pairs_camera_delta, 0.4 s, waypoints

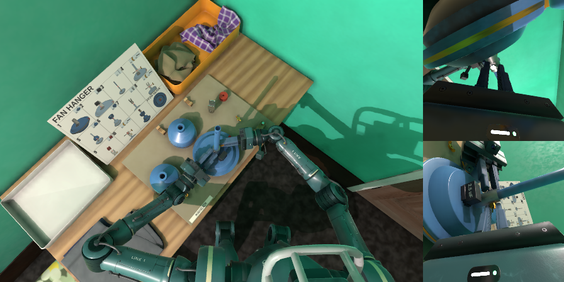R 41 9 986, -98 16 6, -12 -41 -91, 12. L 2 49 971, 66 -72 22, -61 -68 -41, 18. Base. Camera 1059, 0 -30 -95

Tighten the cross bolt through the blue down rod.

R: position x=+0 y=+0 z=+0 grip=-12 | L: position x=+0 y=+0 z=+0 rotation rx=+0.0 ry=-0.4 rz=+0.1 grip=-18 | base forward=+0 left=+0 turn_left=+0.0
